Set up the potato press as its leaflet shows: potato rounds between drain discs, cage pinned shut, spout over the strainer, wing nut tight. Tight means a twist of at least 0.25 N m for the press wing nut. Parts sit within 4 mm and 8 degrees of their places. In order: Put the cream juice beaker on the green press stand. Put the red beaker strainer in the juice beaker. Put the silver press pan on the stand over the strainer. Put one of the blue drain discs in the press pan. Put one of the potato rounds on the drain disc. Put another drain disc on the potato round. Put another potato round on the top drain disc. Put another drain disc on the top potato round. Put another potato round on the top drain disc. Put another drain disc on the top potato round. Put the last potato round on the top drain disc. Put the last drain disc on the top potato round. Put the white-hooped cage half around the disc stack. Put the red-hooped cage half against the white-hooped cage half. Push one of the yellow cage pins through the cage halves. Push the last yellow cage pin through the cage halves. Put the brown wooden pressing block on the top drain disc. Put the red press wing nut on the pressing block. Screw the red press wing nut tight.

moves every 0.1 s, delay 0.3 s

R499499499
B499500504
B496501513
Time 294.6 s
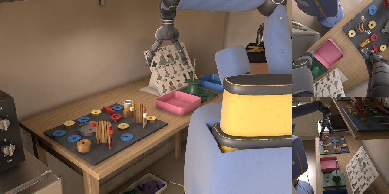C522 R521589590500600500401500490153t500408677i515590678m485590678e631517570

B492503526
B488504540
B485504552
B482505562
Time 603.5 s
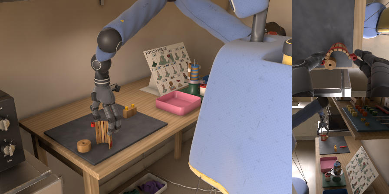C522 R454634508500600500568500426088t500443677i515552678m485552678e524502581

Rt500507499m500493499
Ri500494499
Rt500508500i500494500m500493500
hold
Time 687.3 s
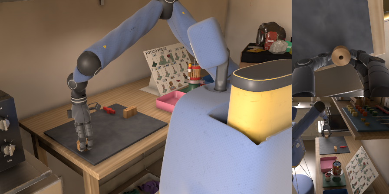C522 R431650503500600500546500411048t500465676i515535678m485534678e516519562

hold
hold
hold
R504496503
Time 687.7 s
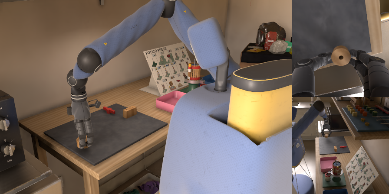C522 R431647503500600500546500411048t500465676i515535678m485534678e518517561

R508492508500499500500
R514488513
R519485517500499500500
R523482523500499500500e528487517
R527481528500498499500e533486519
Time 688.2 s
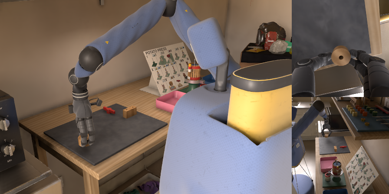C522 R433646505500600500547500412048t500465676i515535678m485534678e520517563

R530482531500498499500e536487522
R531484533500498499500e538489524
R533484534500498500500e540489523
R534484534500497499500e542490522
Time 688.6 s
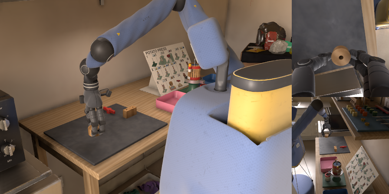C522 R443639515500600500549500413048t500465676i515535678m485534678e531511570

R534484533e541491519
R532485532501498499500
R532486533501498499500
R532488535501497499500e542495516
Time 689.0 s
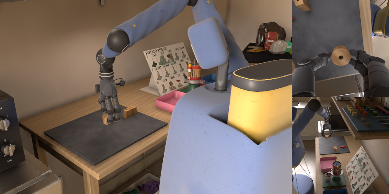C522 R457633530500600499552500414048t500465676i515535678m485534678e548507580

R533486535e544494514
R533484532500498499500i500493499m500494498e545494511
R531483532500498499500e544495509
R529485532501498499500e541497507
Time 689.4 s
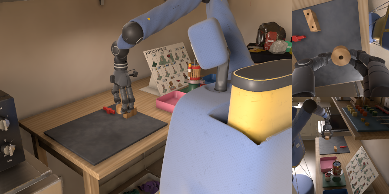C522 R470628545500600500555500416048t500465676i515535678m485534678e567504588

R526487528501498499500e535498505
R522489522501498499500e529498503
R516491517e522498502
R510493511e514499501
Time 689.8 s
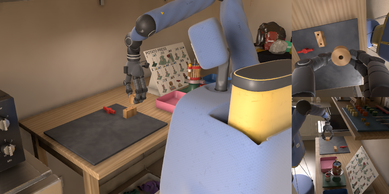C522 R483621559499600500557500418048t500465676i515535678m485534678e586502593

R505496504e507499500
hold
hold
R499499499
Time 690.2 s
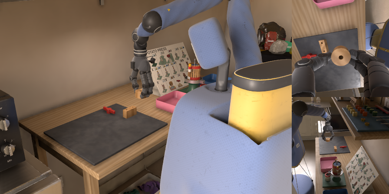C522 R490618566500600500558500418048t500465676i515535678m485534678e596502594

hold
B502494498
B505482493
B509469487
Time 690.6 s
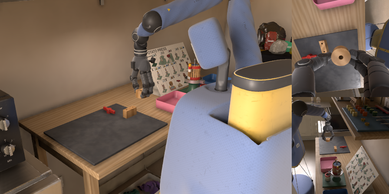C522 R490618566500600500558500418048t500465676i515535678m485534678e596502593

B513458483
B515450479
B516444477
B516443477
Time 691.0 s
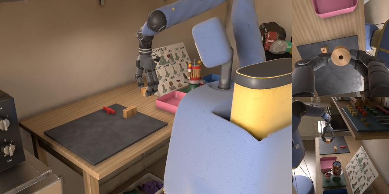C522 R498618575501600500556500417048t500465676i515535678m485534678e603501598

B516445478
B515450479
B513458483
B509470488
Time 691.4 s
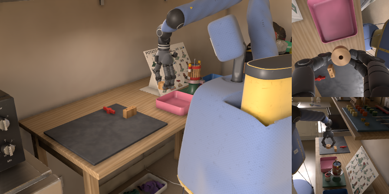C522 R521618598500600500550500414048t500465676i515535678m485534678e626502613

B505483493
hold
hold
hold
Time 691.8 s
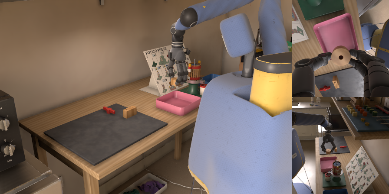C522 R537619612500600500546500411048t500465676i515535678m485534678e644501624

hold
hold
hold
hold
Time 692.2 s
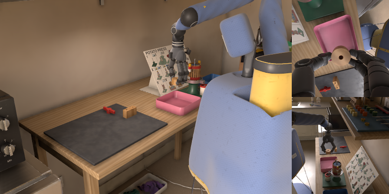C522 R537618612500600500546500411048t500465676i515535678m485534678e646501625

R502495503
R506491509
R510486516
R514482521
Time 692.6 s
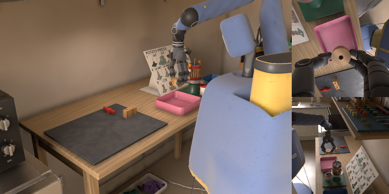C522 R537618613500600500546500411048t500465676i515535678m485534678e646501625

R517476525
R520473529
R521471532e524503500
R522471534e522504501
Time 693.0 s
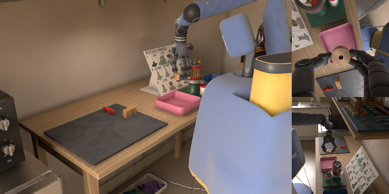C522 R542612620500600500546500411048t500465676i515535678m485534678e652501624

R522475537e519501497
R522478539502500500500e516498493
R522484540e515499494
R522490539502500500500e513501497
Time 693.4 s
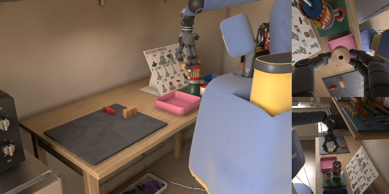C522 R551601635499600499546500411048t500465676i515535678m485534678e663502624

R519496534e509502500
R515498529e506502501
R510500522
R507500515
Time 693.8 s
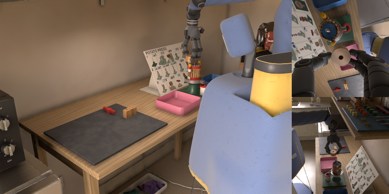C522 R560596652498600500546501411048t500465676i515535678m485534678e670502622

R504500507
hold
R499498499
hold
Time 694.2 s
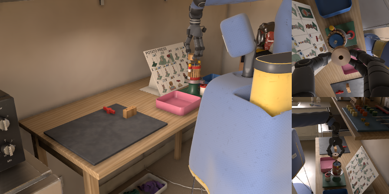C522 R565596661499600501546501411048t500465676i515535678m485534678e672503622

hold
hold
R502499503
R504499507
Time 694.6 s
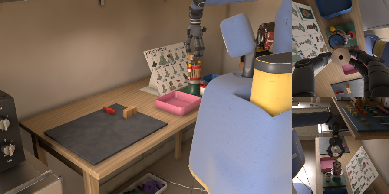C522 R565596661499600501546502411048t500465676i515535678m485534678e672503622

R507499513
R509499516
R509498514
R506498510
R503498505
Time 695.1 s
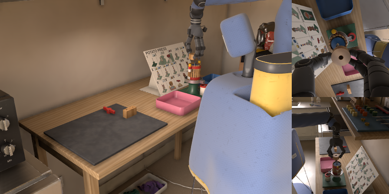C522 R566596664499600501546502411048t500465676i515535678m485534678e672503623

hold
hold
hold
hold
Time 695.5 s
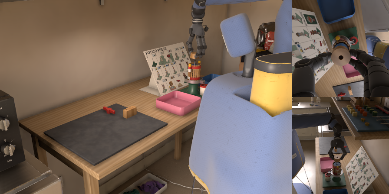C522 R569596669499600501546501411048t500465676i515535678m485534678e673504624

R500499498
R500500497
R500501496
R499501497
R499502498
R499503498
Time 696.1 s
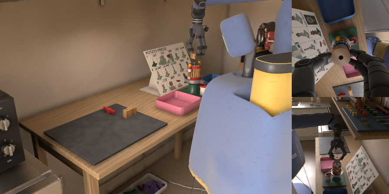C522 R569596669499600501546502411048t500465676i515535678m485534678e674504623

R499504498e501501502
R499504498
R499502498
hold
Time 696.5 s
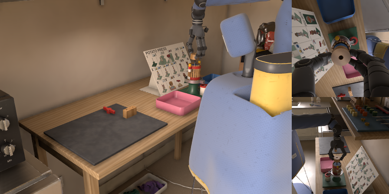C522 R569598669499600501546502411048t500465676i515535678m485534678e674505624

hold
R500499498
hold
hold
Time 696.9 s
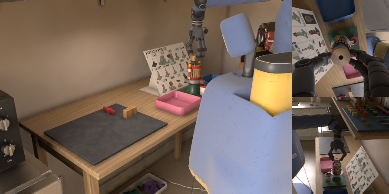C522 R569599669499600501546502411048t500465676i515535678m485534678e674505624

hold
R500501499
R500504499
R500506500
R499506500499500499500
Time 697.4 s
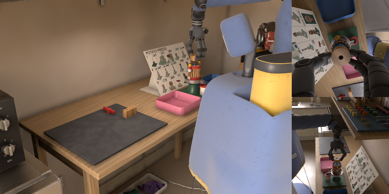C522 R569600668499600501546502411048t500465676i515535678m485534678e674505624

R499507499
R499507499
R500507499
R500506499
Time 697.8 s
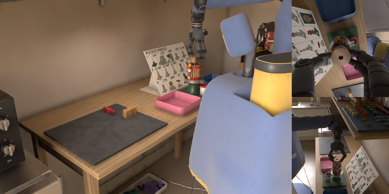C522 R569603669500600500546500411048t500465676i515535678m485534678e674506626

R499504499
R499503499
hold
hold
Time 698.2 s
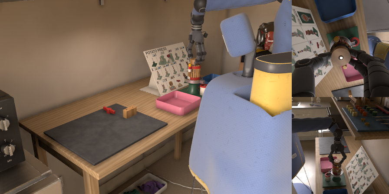C522 R569606669500600500546500411048t500465676i515535678m485534678e674507628

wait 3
Rt500504499i500496499m500497499
Rt500499500i500499500m500499500
Rt500498500i500502500m500502500
Rt500497500i500503500m500503500
Rt500497500i500504500m500504500
Rt500492500i500508500m500508500
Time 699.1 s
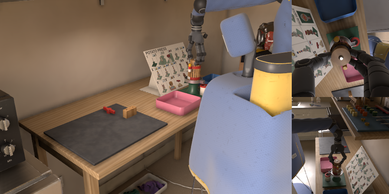C522 R569607669500600500546500411049t500464676i515535678m485534677e674508629

hold
Ri500505500m500506500
hold
hold
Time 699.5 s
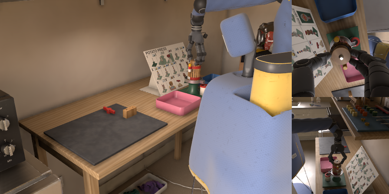C522 R569607669500600500546500411057t500460676i515540678m485538678e674508629

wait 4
R500493499
R499488498
R495485492500501500500
R490486485500502500500e493493493
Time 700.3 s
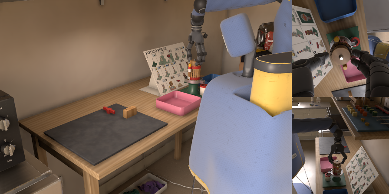C522 R569607669500600500546500411067t500455676i515544678m485544678e674508629

R485490478500503499500
R480495470500504499500
R475501464500505500500
R471504461500507500500e486501505
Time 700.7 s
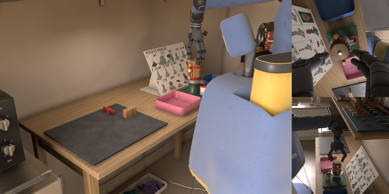C522 R568602667500600500545500411068t500455676i515544678m485544678e672505626

R467509462500510500500e480502508
R464514465499512500500e475505512
R464517469499514501500e473507515
R464519470499514501500e472508516
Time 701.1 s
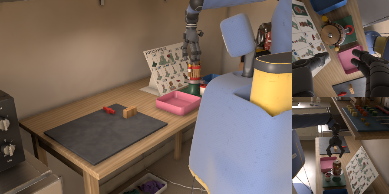C522 R558602653501600501538501408068t500455676i515544678m485544678e666504626

R464519468500514501500e469509515
R463518468500514501500e466509514
R461516468500514501500e463509512
R460516469499514501500e461509510
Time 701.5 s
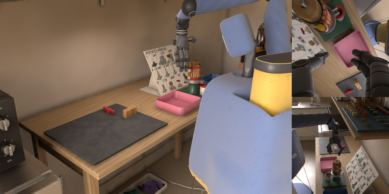C522 R543609640501600501520500402068t500455676i515544678m485544678e654505630

R458517474499513501500
R456517480499512501500
R454518482500512501500
R453517482500511501500e452512503
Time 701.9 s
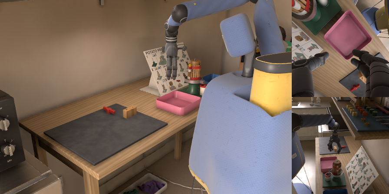C522 R528616627501600501500501400068t500455676i515544678m485544678e637508633

R454516482500511501500e452512499
R454515482500511501500e452514498
R452517482500512501500e451517498
R451517482500512501500e451517496
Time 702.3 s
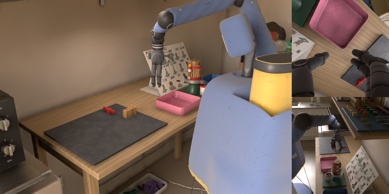C522 R509624619501600500483500402068t500455676i515544678m485544678e617512634

R452517484500512501500e452518494
R454515486501511501500
R454514483501511501500
R454513480500511501500
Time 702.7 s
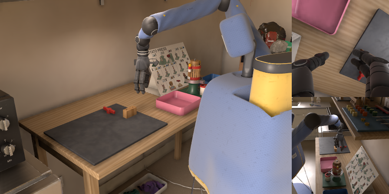C522 R490631612501600500466500406068t500455676i515544678m485544678e596518632

R456511476500512501500e457517484
R457509475501511501500
R461507475501510501500
R467506479500509501500
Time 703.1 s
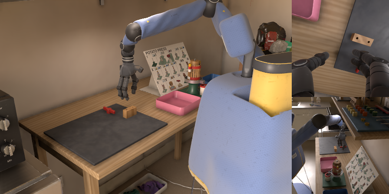C522 R470637605501600500451500413068t500455676i515544678m485544678e577525627

R474506485500507501500
R478506489500506501500
R485507493501504501500
R491506496500502501500
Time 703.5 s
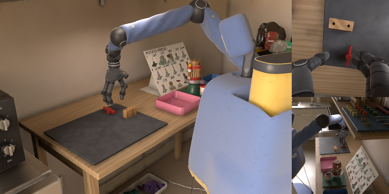C522 R454641595501600500438501421068t500455676i515544678m485544678e561531618

R497504498500501501500
hold
hold
hold
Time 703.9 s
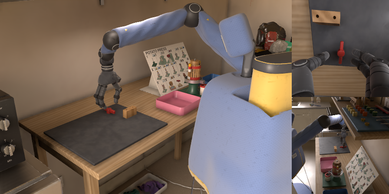C522 R447644592501600500434500425068t500455676i515544678m485544678e554535615

hold
R500499499
hold
R501499500
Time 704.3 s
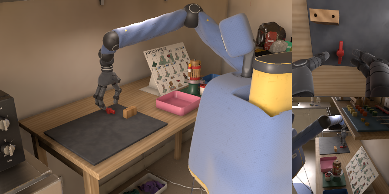C522 R447645592500600500433500425068t500455676i515544678m485544678e554536615

hold
R502499500
hold
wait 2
R500502500t500508500i500492500m500492500
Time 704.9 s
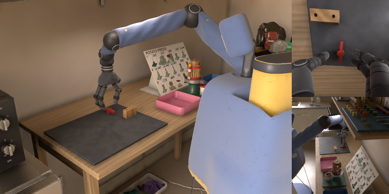C522 R447645592500600500433500425068t500455676i515544678m485544678e554536616

R500505500t500501500i500499500m500499500e497502498
R500509501t500504500i500497500m500497500
R501511501500501500500t500505500i500495500m500496500
R501512500t500505500i500495500
R501512500t500505500i500495500
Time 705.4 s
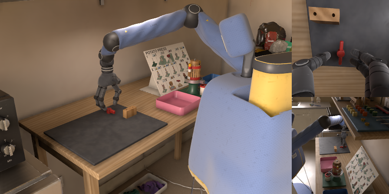C522 R447647592500600500433500426061t500458677i515541678m485541678e554536615

R500509499t500504500i500495500m500496500
R500506499m500496500
R500503500i500498500m500499500
R501500500t500505499i500496499m500497500
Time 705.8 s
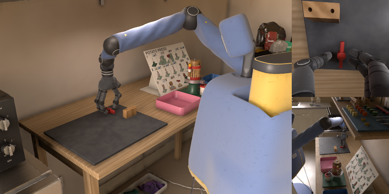C522 R447652593500600500433500426052t500463677i515537678m485537678e553539617

Rt500501500i500499500m500500501
Rt500504499i500497499m500497500
Rt500498500i500501500m500499500
hold
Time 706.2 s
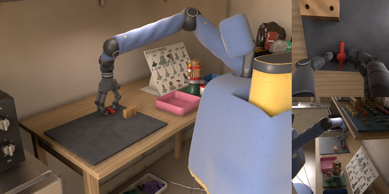C522 R447653593500600500433500426044t500467676i515532678m485534678e552540618

hold
Rt500504500i500496500m500495500
Rt500504500
hold
Rt500504500i500496500m500495500
Ri500496500m500495500
